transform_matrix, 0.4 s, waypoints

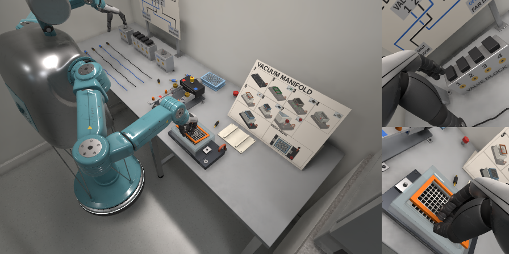R 261 -506 898, -17 3 -99, 98 -8 -17, 2, tips 15 38 124, 21 55 125, 4 55 125. L 530 280 1013, 0 0 -100, -100 0 0, 96, tips 15 12 123, 21 -106 124, 4 -106 125. Base. Camera -162 -914 1636, 48 43 -77, 66 -75 -1
right matrix: 0.088 0.982 -0.167 0.261 0.996 -0.085 0.028 -0.506 0.013 -0.169 -0.985 0.898; gripper: 0.002; thumb: 0.015 0.038 0.124; index: 0.021 0.055 0.125; middle: 0.004 0.055 0.125
left matrix: 0.001 -1.000 0.000 0.530 -1.000 -0.001 0.000 0.280 0.000 0.000 -1.000 1.013; gripper: 0.096; thumb: 0.015 0.012 0.123; index: 0.021 -0.106 0.124; middle: 0.004 -0.106 0.125
base: 0.000 0.000 0.000

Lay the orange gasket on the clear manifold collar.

right matrix: 0.089 0.982 -0.167 0.263 0.996 -0.085 0.028 -0.506 0.013 -0.169 -0.986 0.893; gripper: 0.001; thumb: 0.017 0.053 0.118; index: 0.020 0.047 0.121; middle: 0.004 0.051 0.123
